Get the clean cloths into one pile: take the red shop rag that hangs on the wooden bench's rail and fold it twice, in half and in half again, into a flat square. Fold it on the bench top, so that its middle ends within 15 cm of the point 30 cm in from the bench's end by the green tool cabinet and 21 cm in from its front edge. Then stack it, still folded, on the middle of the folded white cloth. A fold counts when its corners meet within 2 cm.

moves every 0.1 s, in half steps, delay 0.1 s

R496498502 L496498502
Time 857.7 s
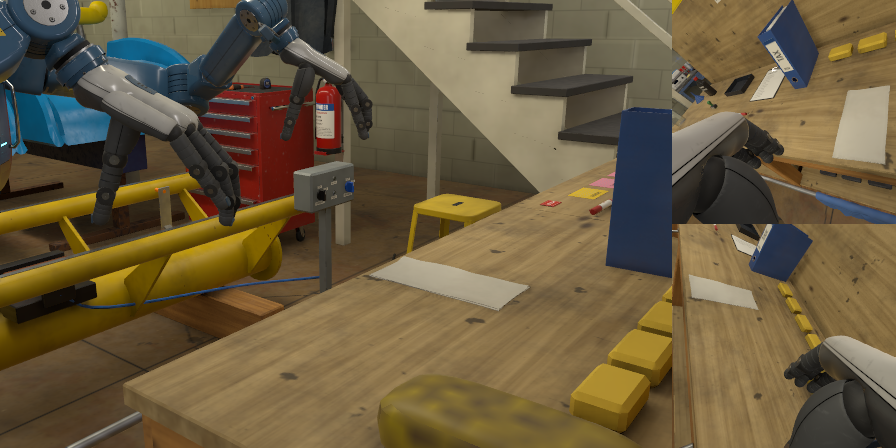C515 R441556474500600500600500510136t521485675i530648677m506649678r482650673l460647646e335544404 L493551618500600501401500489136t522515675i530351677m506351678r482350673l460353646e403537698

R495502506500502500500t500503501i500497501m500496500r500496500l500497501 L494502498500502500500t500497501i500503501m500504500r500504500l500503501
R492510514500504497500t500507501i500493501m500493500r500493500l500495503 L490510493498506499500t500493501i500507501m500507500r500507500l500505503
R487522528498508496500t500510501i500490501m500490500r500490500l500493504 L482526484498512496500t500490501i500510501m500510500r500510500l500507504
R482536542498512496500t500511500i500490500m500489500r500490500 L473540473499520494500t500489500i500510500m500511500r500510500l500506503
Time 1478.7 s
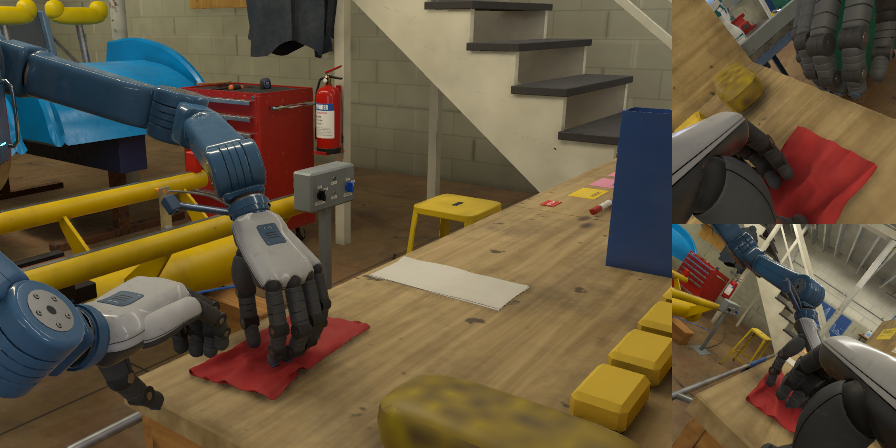C515 R445602450520587546535450579060t521526676i530607678m506607678r483608673l461610655e348487406 L472612491497600499439499579046t522468677i530400678m506401678r482401672l461396655e414543619

L495498506t500490498i500506499m500504500r500506500l500507500
Lt501482496i500511498m500506499r500507500l500507500
L495496504t501481496i500510497m500506498
Lt501491498i500506499m500505499r500505500l500504500
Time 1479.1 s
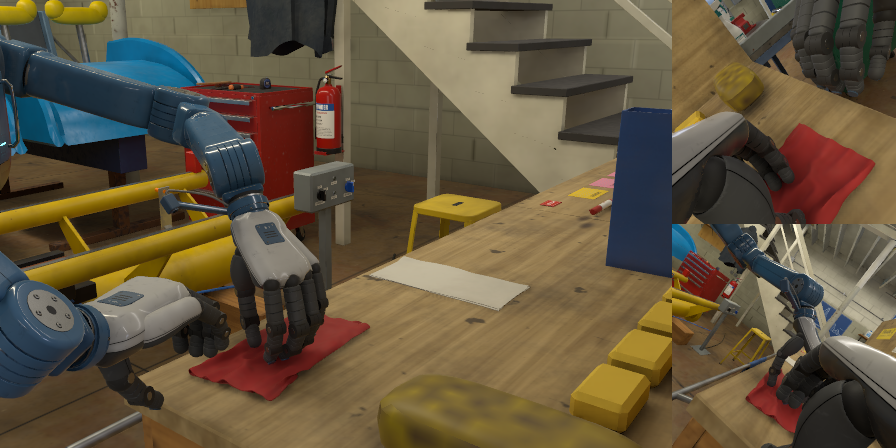C515 R445602450520587546535450579060t521526676i530607678m506607678r483608673l461610655e348487406 L471612492497600499439499579030t522458675i530408677m506405678r482406672l461404655e414543621

Lt500501501i500501500r500504500l500504500
Lt499506502i500498501m500501501
Lt499506502r500503500l500503500
Lt499505502i500499501m500501501r500503500l500503500
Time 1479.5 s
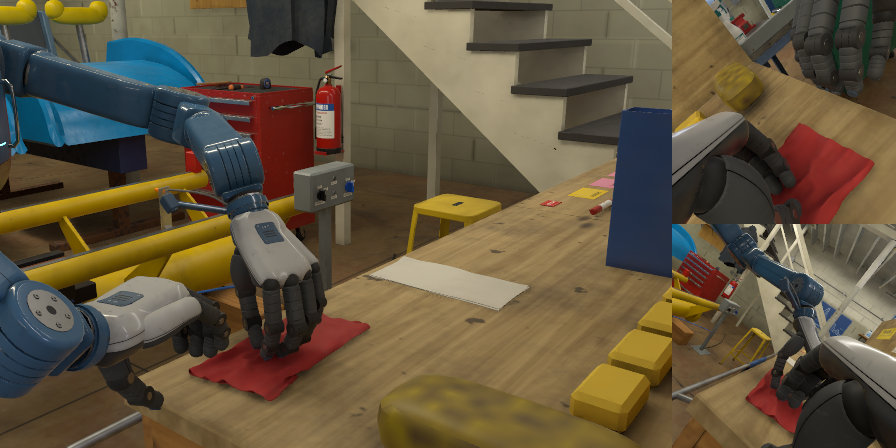C515 R445602450520587546535450579060t521526676i530607678m506607678r483608673l461610655e348487406 L471612492497600499439499579018t522451674i530413676m506410677r482412672l461409655e414543621

Lt500504501i500499501
Lt500503501
L498490503m500501500r500502500l501502500
L498484503
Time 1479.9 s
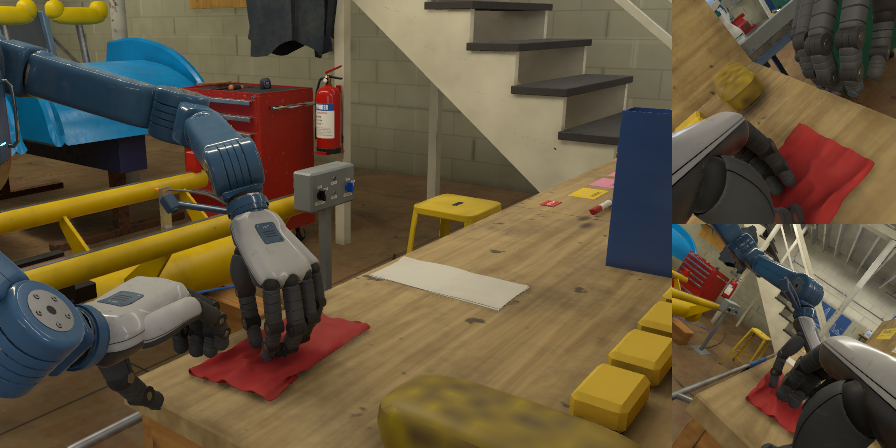C515 R445602450520587546535450579060t521526676i530607678m506607678r483608673l461610655e348487406 L471612492497600499439499579024t522457676i530411678m506411678r482415672l460412655e414543621

L499486502
Lt500503500i500495500m500495500r500490500l500490500
Lt500506500i500492500m500492500r500489500l500488500
Lr500488500l500489500
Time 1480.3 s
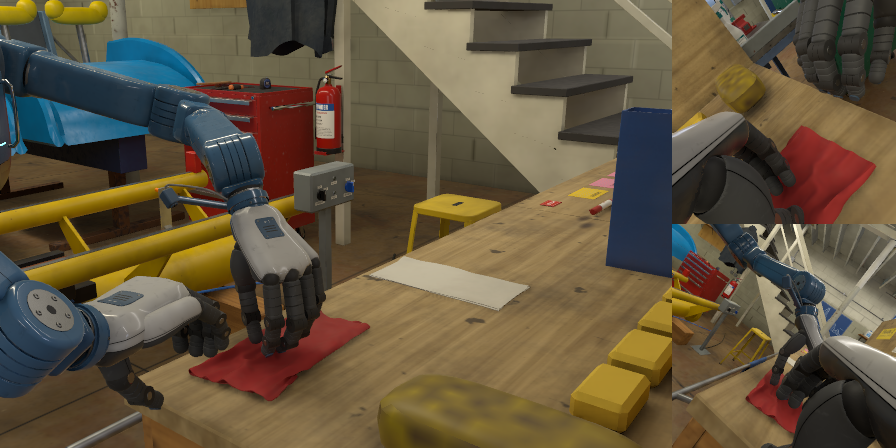C515 R444601450520587546535450579060t521526676i530607678m506607678r483608673l461610655e348487406 L471610492497600499439499579026t522458676i530410678m506410678r482414672l461411655e414542621

Ll500495500
L496496502
L494490501t500504500i500496500m500496500r500496500l500495500
L494484498t500508500i500493500m500493500r500493500l500492500
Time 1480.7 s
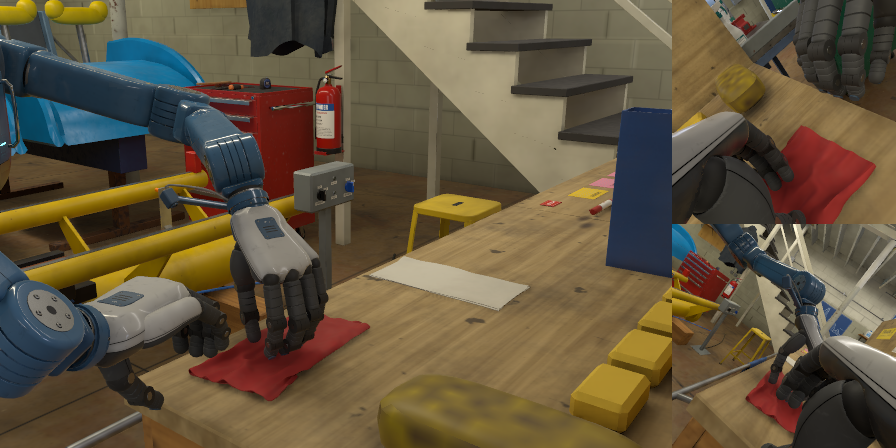C515 R445602450520587546535450579060t521526676i530607678m506607678r483608673l461610655e348487406 L471610492497600499439499580038t521463676i530403678m506403678r482403672l461400655e414542621

L491484491t500510500i500490500m500490500r500490500l500490500
L489488485e496490475
L485492479
L484494478
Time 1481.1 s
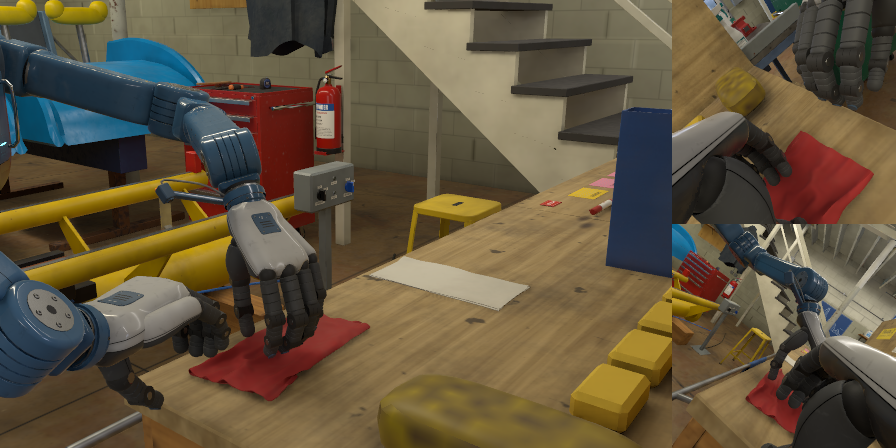C515 R445601450520587546535450579060t521526676i530607678m506607678r483608673l461610655e348487406 L470607490497600499439499580057t521472676i530394678m506394678r482393673l461390655e415540619

L482496480
L484496481
L484496478
L484496478
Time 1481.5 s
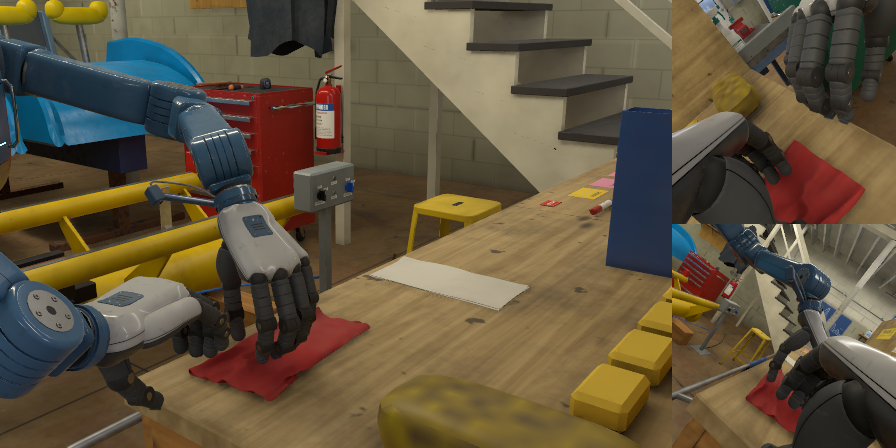C515 R445602450520587546535450579060t521526676i530607678m506607678r483608673l461610655e348487406 L467607485497600499439499579059t521474676i530393678m506393678r482392672l461390655e414540615

L486496482
L486494482
L488494486
L491496491
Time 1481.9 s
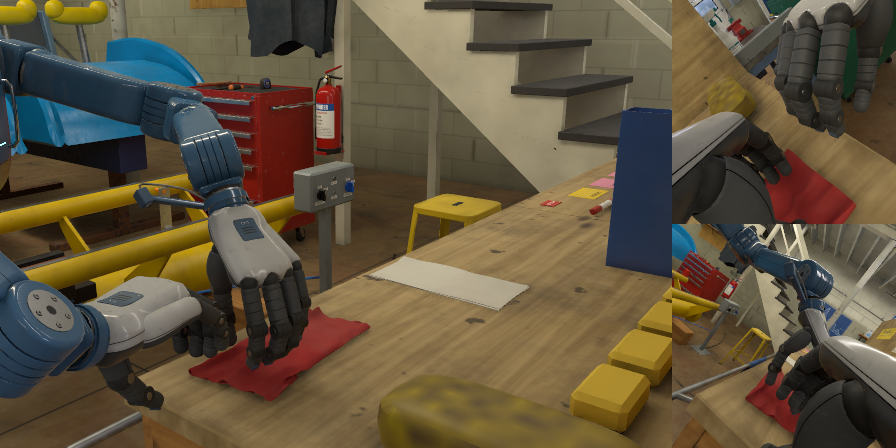C515 R445602450520587546535450579060t521526676i530607678m506607678r483608673l461610655e348487406 L464607480497600499439499579059t521474676i530393678m506393678r482392672l461390655e413540611

hold
hold
hold
L496508502
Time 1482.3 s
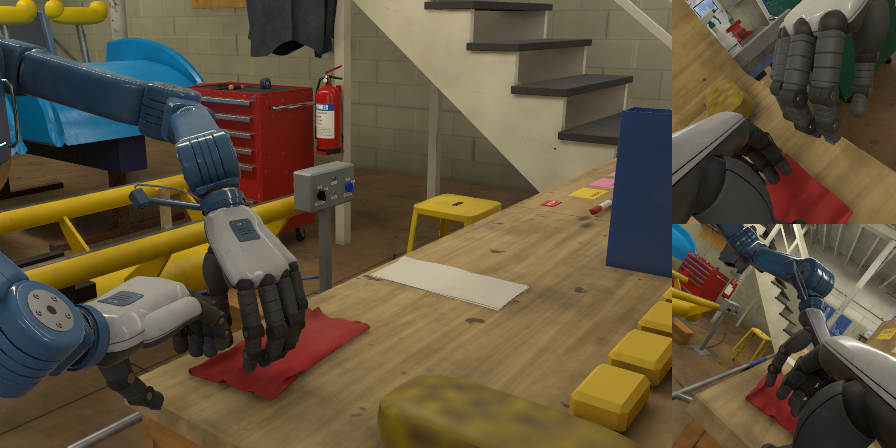C515 R445602450520587546535450579060t521526676i530607678m506607678r483608673l461610655e348487406 L464607478497600499439499579059t521474676i530393678m506393678r482392672l461390655e412540609

L496520502
L498522503
L499516502
L499510502
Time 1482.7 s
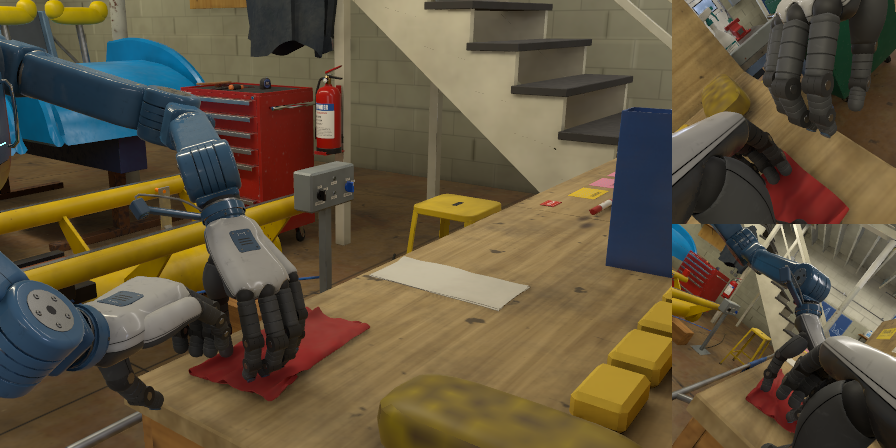C515 R445602450520587546535450579060t521526676i530607678m506607678r483608673l461610655e348487406 L464611478497600499439499580059t521474676i530393678m506393678r482392672l461390655e412542609

hold
hold
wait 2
L495500504t500497500i500502500m500503500r500503500l500503500
L493500507t500493500i500506500m500507500r500507500l500507500
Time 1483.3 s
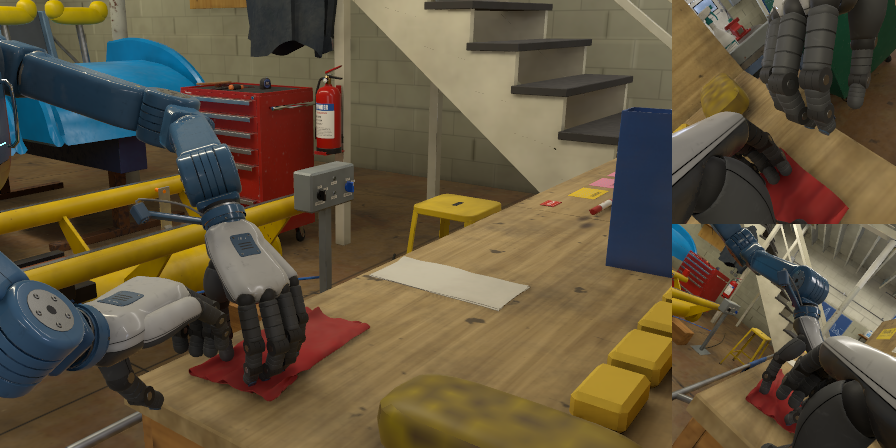C515 R445602450520587546535450579060t521526676i530607678m506607678r483608673l461610655e348487406 L464612478497600499439499579059t521474676i530393678m506393678r482392672l461390655e411543609

L494498508t500490500i500509500m500510500r500510500l500510500
L494500508t500497500i500509500m500504500r500505500l500505500
L494500508t500498500i500504500m500504500r500504500l500504500e499498494
L494498508t500498500i500503500r500502500e500496493
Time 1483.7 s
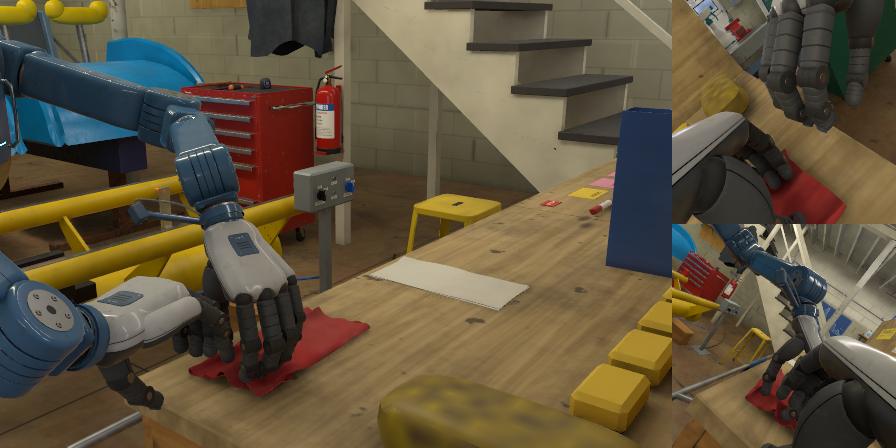C515 R444602450520587546535450579060t521526676i530607678m506607678r483608673l461610655e348487406 L463612479498600499439500579043t521465676i530401678m506401677r482401672l461399655e412543610

L494498508
L494500508m500500501r500502500l500502500
Lt501488498i500507499m500503500r500505500l500505500
Lt502479495i500511498m500506499r500505500
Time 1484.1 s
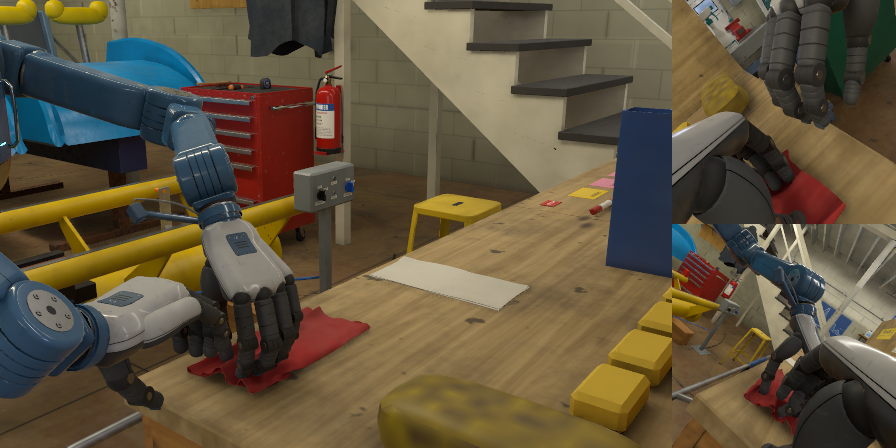C515 R444602450520587546535450579060t521526676i530607678m506607678r483608673l461610655e348488406 L462612480498600499439500579039t522464676i530404678m506403677r482403672l461400655e412542612

Li500510498r500505500l500504500
Lt500493498m500504499r500504500l500504500
Lt499504502i500500501m500502501r500504500l500505500
Lt499508503i500498501r500504500
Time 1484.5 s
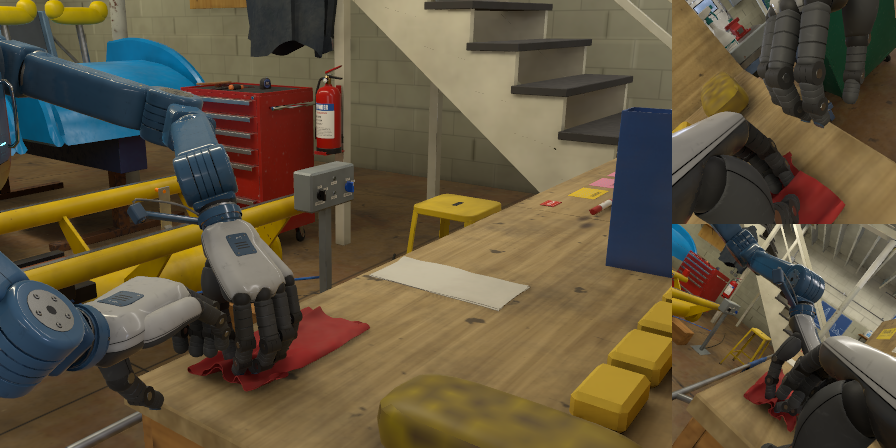C515 R445602450520587546535450579060t521526676i530607678m506607678r483608673l461610655e348488406 L462613481498600499439499579011t523444672i530415676m506409676r482409672l461406655e412543612

Lt499508503l500503500
Li500499501m500501501r500503500l500503500
Lt499504501i500499501
Lr500502500
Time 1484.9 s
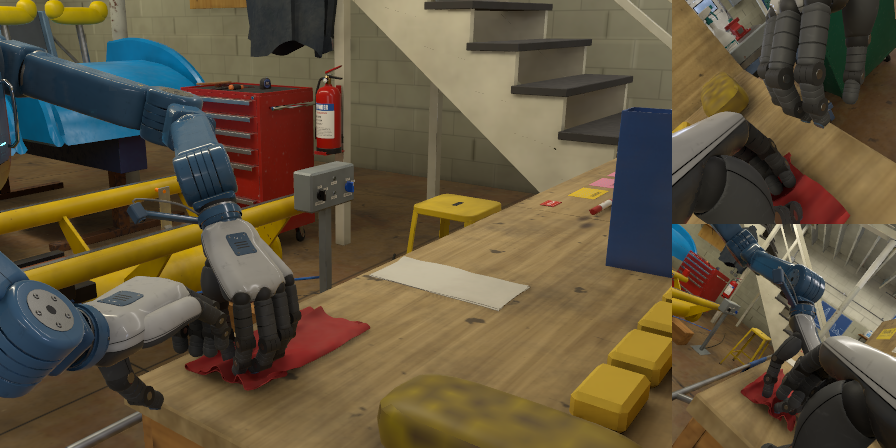C515 R444601450520587546535450579060t521526676i530607678m506607678r483608673l461610655e348487406 L462612481498600499439499579021t522454675i530413677m506411677r482414673l461412655e412542612

Lr500502500l500501500
hold
L496496502t500502501
L496488502
L498478503
L498466503l500501500
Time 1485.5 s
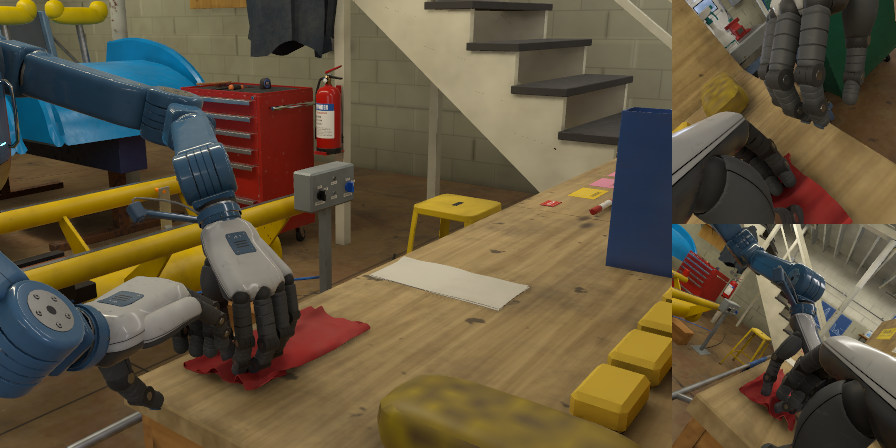C515 R445602450520587546535450579060t521526676i530607678m506607678r483608673l461610655e348488406 L462612481497600499439499579024t521457676i530412678m506411678r482416673l460413655e412542612

L496466502t500502500i500495500m500497500r500491500l500491500
L497480500t500506500i500492500m500493500r500489500l501489500
Lr500489500l501489500
L499498502r500494500
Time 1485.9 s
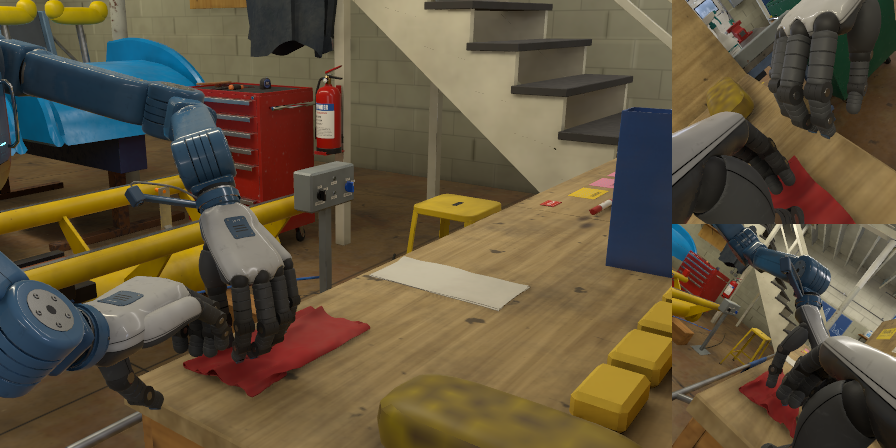C515 R444601450520587546535450579060t521526676i530607678m506607678r483608673l461610655e348487406 L462606481498600499439499579030t521459676i530408678m506408678r482409672l461406655e413540613

hold
Lt500502500i500498500m500498500r500497500l500497500
L496494502498496499500t500506500i500494500m500494500r500495500l500494500
L495492504498494499500t500509500i500491500m500491500r500492500l500491500
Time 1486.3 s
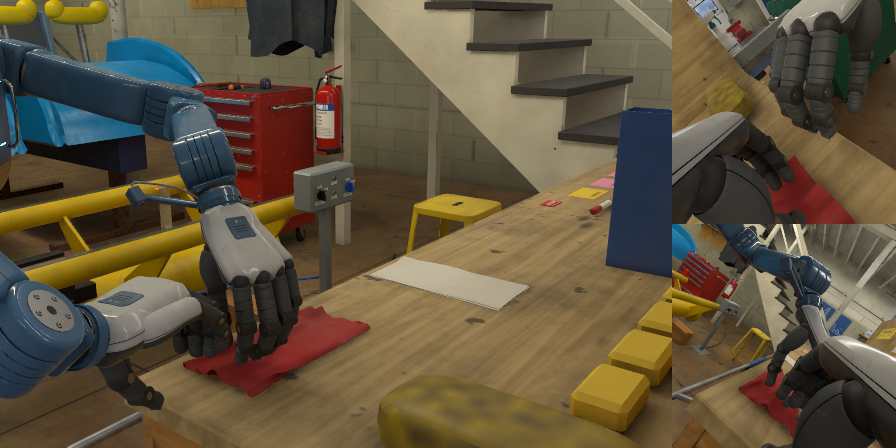C515 R445602450520587546535450579060t521526676i530607678m506607678r483608673l461610655e348487406 L462606481497600499439499579038t521463676i530404678m506404678r482403673l461400655e413540613

L495490504498490499500t500511500i500489500m500490500r500490500l500490500
L495490504498488499500t500511500i500489500m500489500r500489500l500489500
L495488504498486499500t500511500i500489500m500489500r500489500l500491500
L498490503500488500500t500508500i500492500m500492500r500492500l500492500
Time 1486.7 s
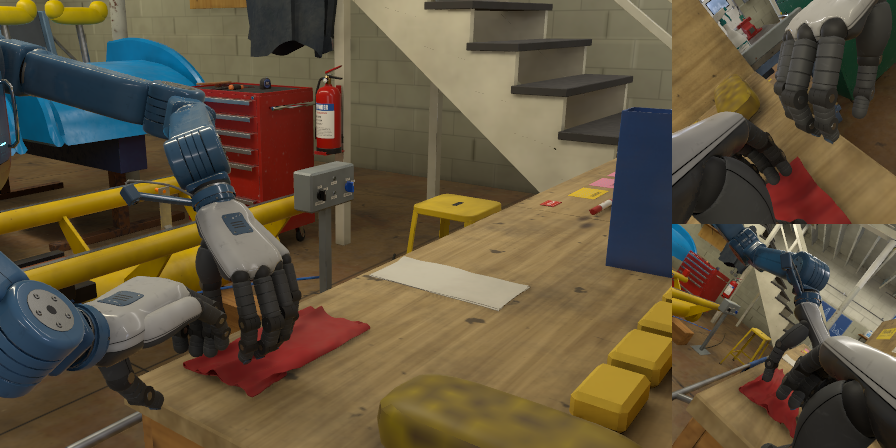C515 R445601450520587546535450579060t521526676i530607678m506607678r483608673l461610655e348487406 L461605481498600497434501575062t521475676i530392678m506392678r482391673l461388655e413539614

L496492502500492500500
L496494502
Le498494489
hold
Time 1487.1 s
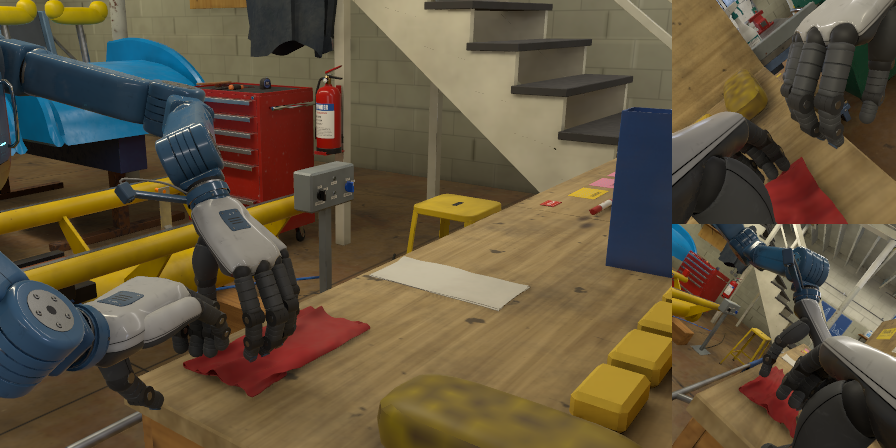C515 R445602450520587546535450579060t521526676i530607678m506607678r483608673l461610655e348487406 L461604481499600497429501570077t521482676i530384678m506384678r482384673l461380655e414539614

hold
hold
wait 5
L502502497502496501500t501502500i500498500m500498500r500498500l500499500
L507506493505492504500t501506500i500495500m500495500r500495500l500496500
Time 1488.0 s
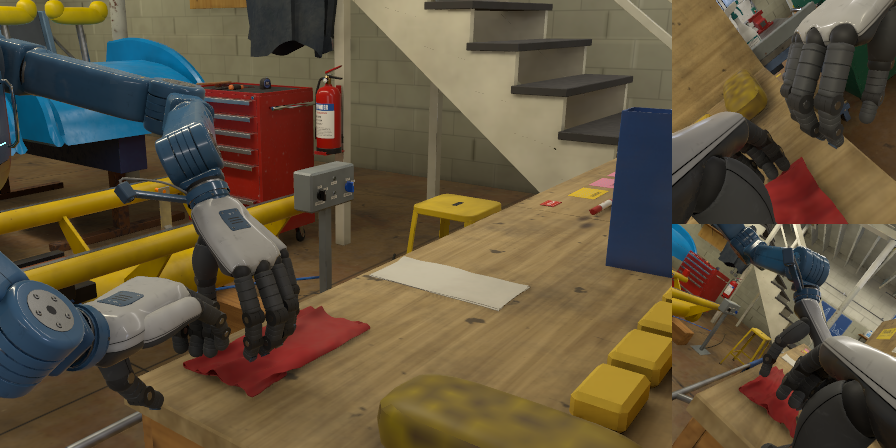C515 R445602450520587546535450579060t521526676i530607678m506607678r483608673l461610655e348487406 L461604481499600497429501571077t521482676i530384678m506384678r482384673l461380655e414538614

L505504494t500508500i500493500m500493500r500492500l500493500
Lm500494500r500494500
hold
Lt500501500
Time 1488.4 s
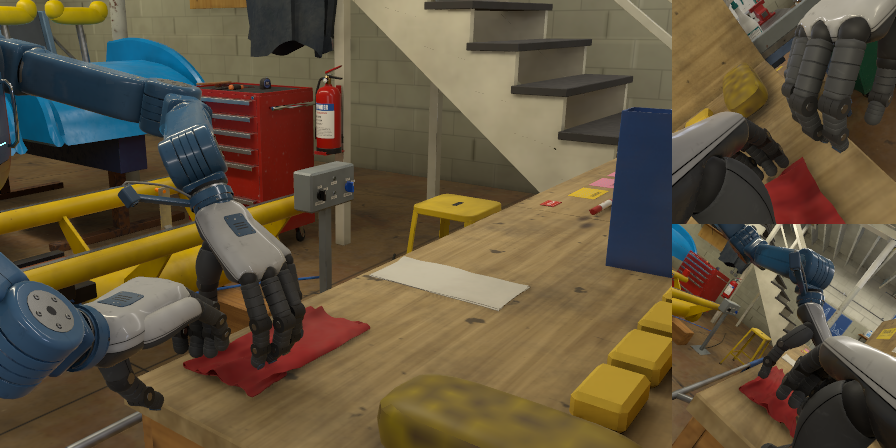C515 R445602450520587546535450579060t521526676i530607678m506607678r483608673l461610655e348487406 L463605479497600499427498568091t521490676i530377678m506377678r482376673l461373655e413538610

hold
hold
L497498500
hold
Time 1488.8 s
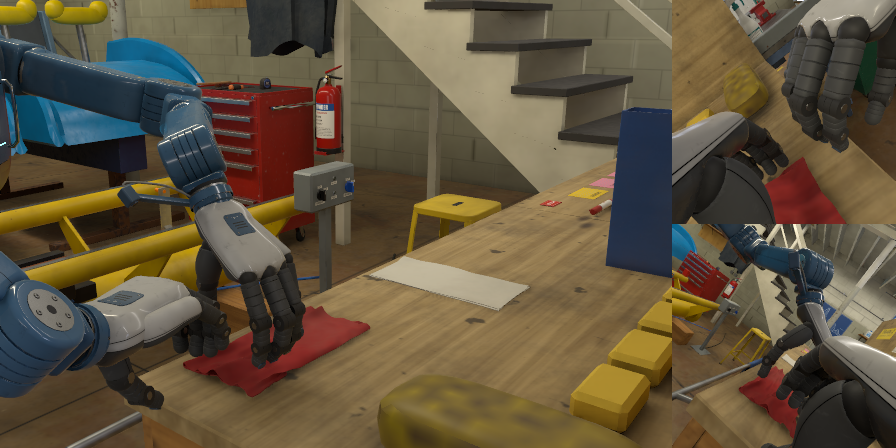C515 R445602450520587546535450579060t521526676i530607678m506607678r483608673l461610655e348487406 L463605480497600499427499568093t521491676i530377678m506376678r482376673l461373655e413538610

hold
hold
L498508503
L498520503
L497526500
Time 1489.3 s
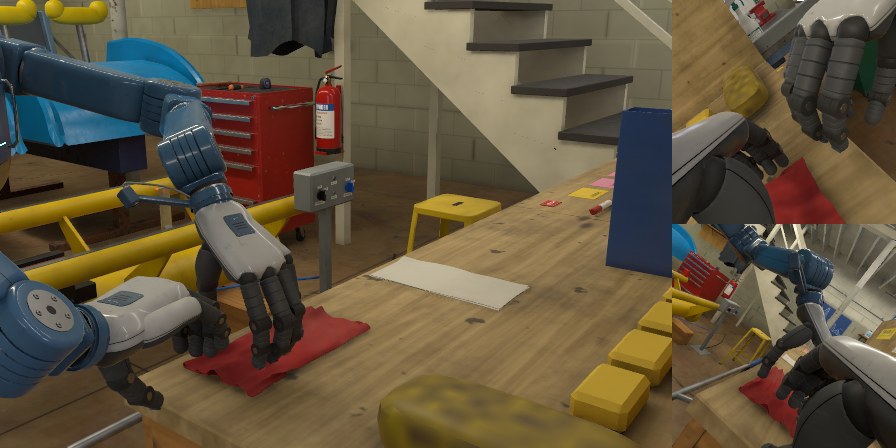C515 R444601450520587546535450579060t521526676i530607678m506607678r483608673l461610655e348487406 L463606480497600499427499568093t521491676i530377678m506376678r482376673l461373655e413538610

L497524500
L496520502
L496514502
L498506503
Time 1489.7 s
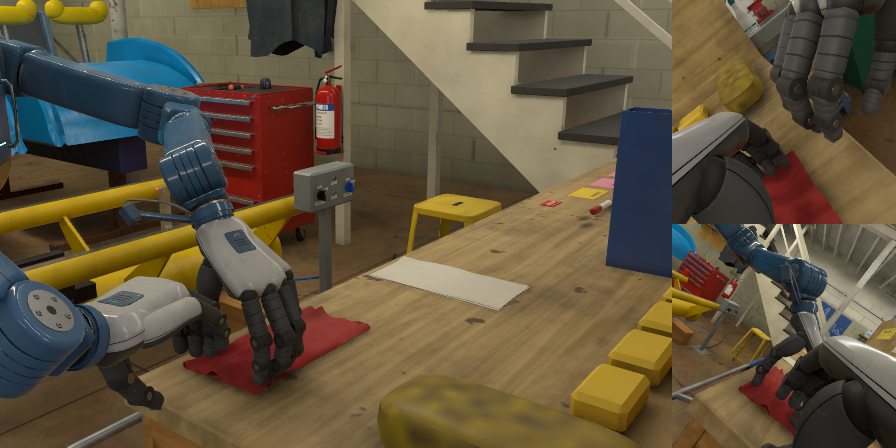C515 R445602450520587546535450579060t521526676i530607678m506607678r483608673l461610655e348487406 L463612479497600499427498568093t521491676i530377678m506376678r482376673l461373655e412542609

L498504503
hold
hold
hold
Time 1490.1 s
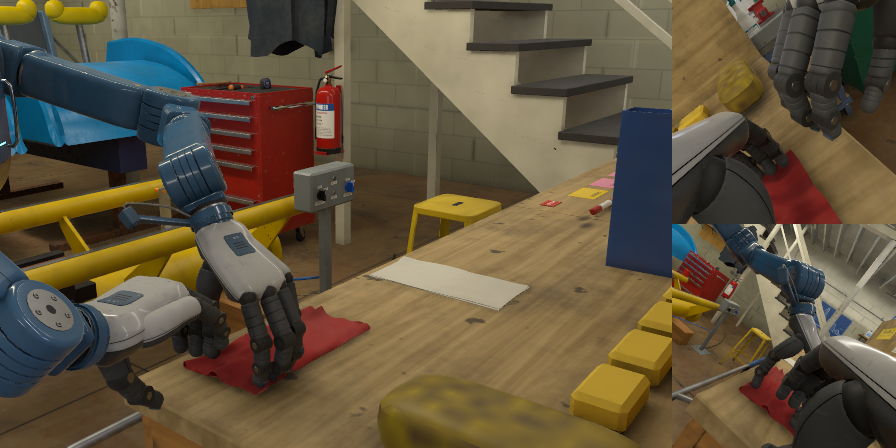C515 R444602450520587546535450579060t521526676i530607678m506607678r483608673l461610655e348488406 L463612479498600498427500568093t521491676i530377678m506377677r482376673l461373655e412542609

Li500510500m500508501r500511500l495497499
hold
Li500510500r500510500l496498499
Li500508500m500508500r500509500l500502500
Li500508500m500508500l501504501
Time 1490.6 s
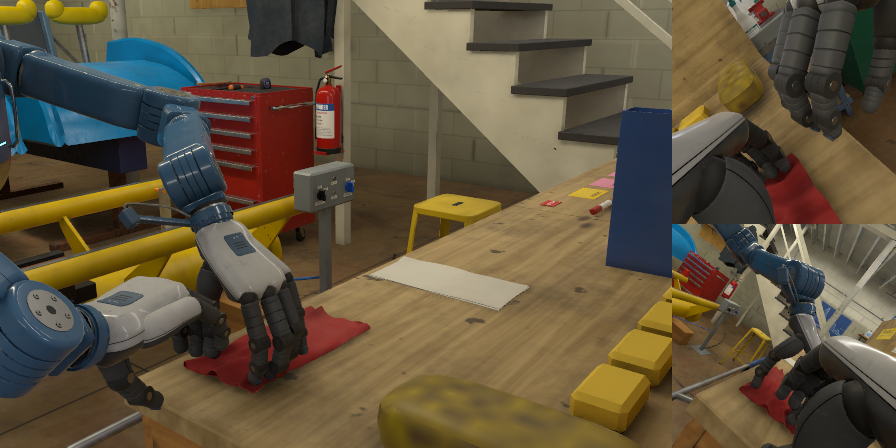C515 R444602450520587546535450579060t521526676i530607678m506607678r483608673l461610655e348488406 L463612479498600498427500568084t521491676i530387678m506383678r482387673l456371654e412542609

Lm500508500l501506501
Lm500507501l501505501
Ll501504501
Ll501504501
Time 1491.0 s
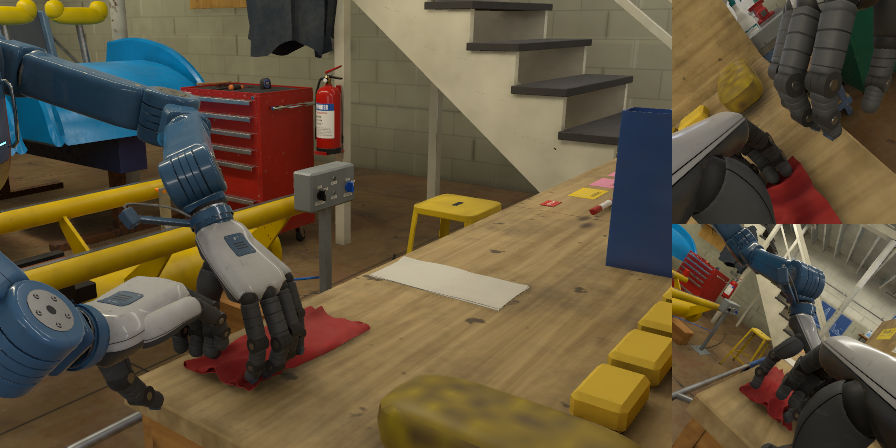C515 R444602450520587546535450579060t521526676i530607678m506607678r483608673l461610655e348488406 L463612479498600498427500568076t521491676i530394678m506392677r482393673l458377655e412542609

hold
hold
L495500504498498499500
L495498504497498498500
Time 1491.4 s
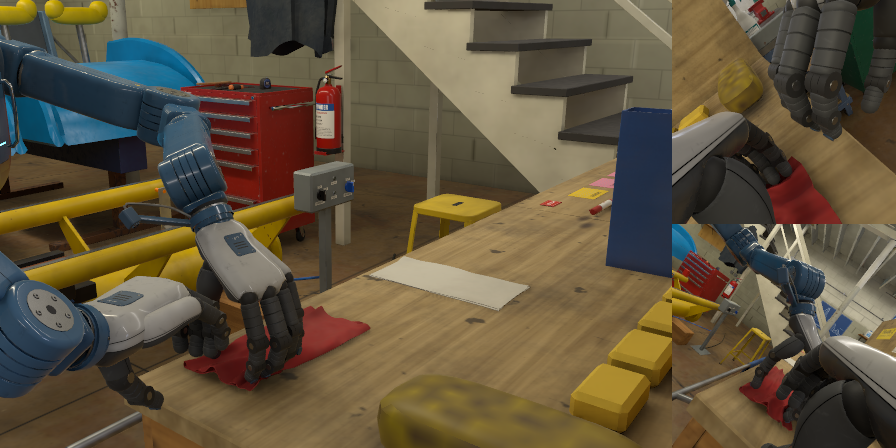C515 R444602450520587546535450579060t521526676i530607678m506607678r483608673l461610655e348488406 L463612479498600498427500568075t521491676i530394678m506394678r482393673l458381656e412542609

L495498504
hold
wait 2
L498498503i501505501m499506501r499507501l499509501
Ll499511502
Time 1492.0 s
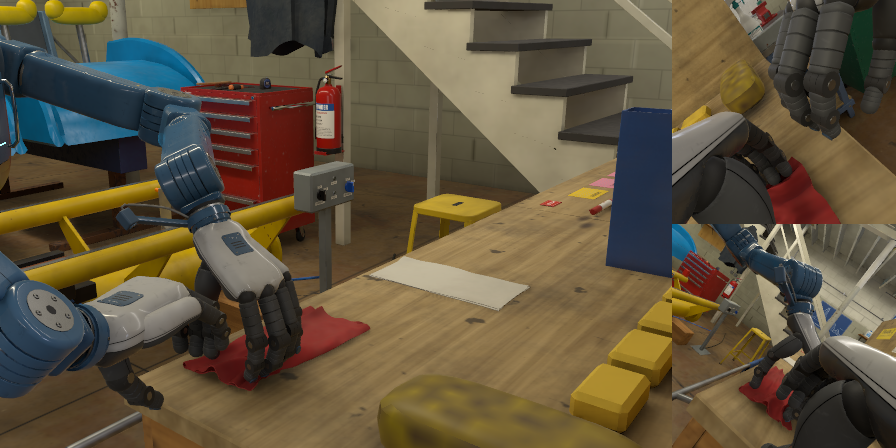C515 R444602450520587546535450579060t521526676i530607678m506607678r483608673l461610655e348487406 L462612479499600497426501567075t521491676i530394678m506394678r482393673l458381656e412543611

Li500505501m500507501r500507500l500511501
Li499507500m500508500r501508499l501507500
Li499508499m500508499r501508499
Li500508499m500506499l501504500
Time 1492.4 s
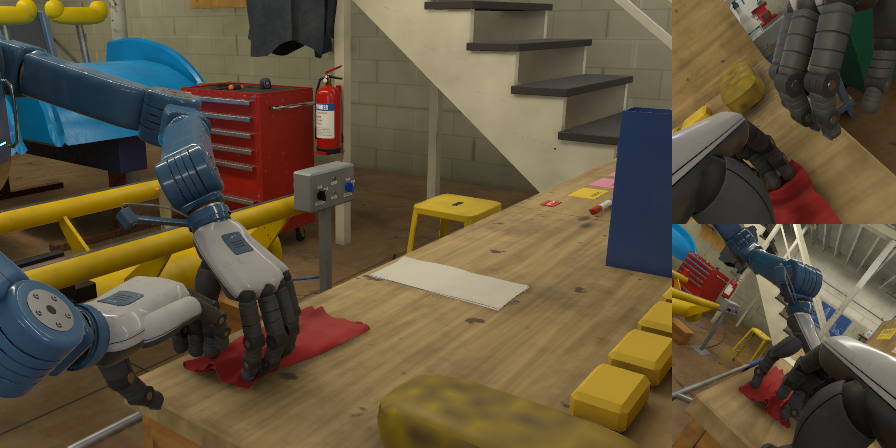C515 R444601450520587546535450579060t521526676i530607678m506607678r483608673l461610655e348487406 L462612479499600497426502567068t521491676i530401679m506402679r482402673l458394658e412543611

Ll501504499
hold
Ll501503499
Ll501504499
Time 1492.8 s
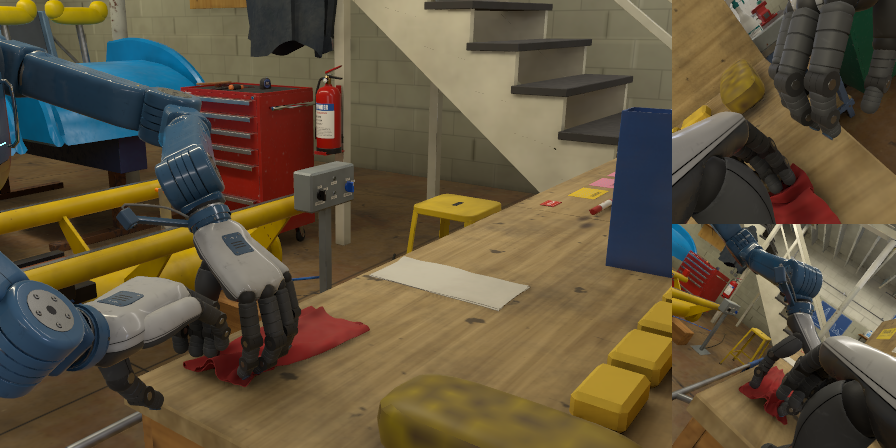C515 R445602450520587546535450579060t521526676i530607678m506607678r483608673l461610655e348487406 L462612480499600497426501567061t521490676i530409678m505408678r482408672l459400656e412543611

Ll501504499
Ll501504499
L496498502498500499500
hold
L498496503495500496500
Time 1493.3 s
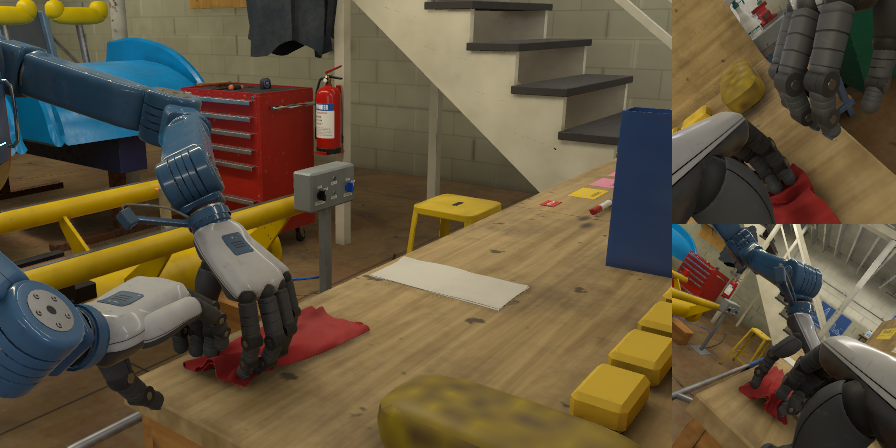C515 R445602450520587546535450579060t521526676i530607678m506607678r483608673l461610655e348487406 L462612479499600497426502567061t521491676i530409678m505408678r482408672l461404655e412543611

L496492505490500490500e504504515
L495492506491500489500
L495496504495500494500
hold
